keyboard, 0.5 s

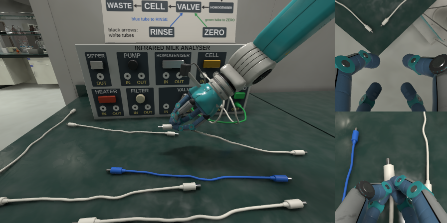R 20 186 316, -73 68 3, 51 52 69, 0, tips 0 -1 121, 6 0 125, 0 9 123, -10 0 123. L -318 -57 137, 0 100 0, 100 0 8, 40, tips 0 27 123, 27 0 123, 0 -27 123, -27 0 123. Base. Head -5 26. Camera 279, 0 44 90, 100 0 0

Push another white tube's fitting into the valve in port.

R> a5 r2 w32 i1 e16 j1
